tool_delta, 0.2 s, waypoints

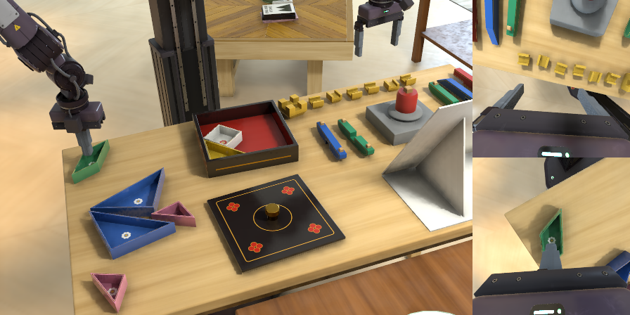R -407 727 1039, 0 100 0, 100 0 -6, 0. L 340 653 1349, 0 100 0, -90 0 -44, 110. Base. Camera 1557, -4 60 80, 100 7 0

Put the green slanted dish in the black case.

R501500502 L499499500500500500500 B500500500
